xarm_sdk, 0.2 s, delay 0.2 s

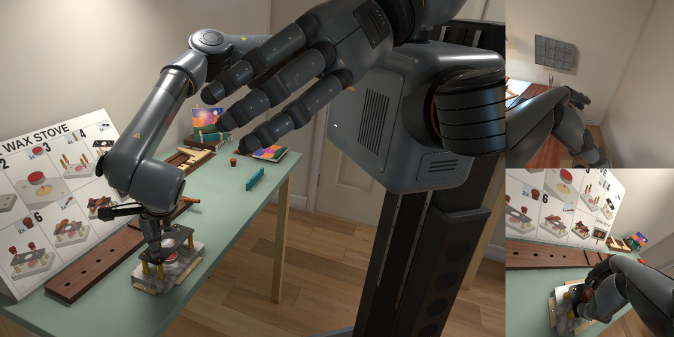R 536 -43 90, 0 1 -100, 8 -100 -1, 37, tips 17 20 124, 26 74 125, 6 73 125, -13 40 66. L 427 264 485, 71 -34 -61, -47 -88 -5, 96, tips 17 13 122, 29 -106 123, 6 -107 125, -18 -107 121. Base. Camera 506 568 563, -25 -86 -45, -96 27 3
right.set_servo_cartesian([536.4, -42.6, 89.7, -179.7, 0.0, 4.7])
right.set_gripper_position(328)
right.move_thumb(17.3, 20.1, 123.9)
right.move_index(26.0, 73.7, 124.9)
right.move_middle(5.6, 73.5, 124.8)
right.move_ring(-13.1, 40.1, 66.3)
left.set_servo_cartesian([427.0, 263.9, 484.6, -175.1, -52.2, -31.9])
left.set_gripper_position(850)
left.move_thumb(16.9, 12.7, 121.9)
left.move_index(29.1, -106.0, 123.5)
left.move_middle(5.6, -106.9, 124.6)
left.move_ring(-18.0, -107.0, 121.0)
base.move(0.0, 0.0, 0.0)

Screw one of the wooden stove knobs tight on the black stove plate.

right.set_servo_cartesian([535.7, -41.7, 90.4, -180.0, -0.1, 56.0])
right.set_gripper_position(325)
right.move_thumb(17.2, 19.8, 123.9)
right.move_index(25.9, 74.4, 124.8)
right.move_middle(5.6, 73.3, 124.8)
right.move_ring(-13.3, 40.2, 66.0)
left.set_servo_cartesian([426.9, 263.6, 484.7, -175.0, -52.2, -32.0])
left.move_thumb(16.8, 12.6, 122.0)
left.move_index(29.1, -105.9, 123.5)
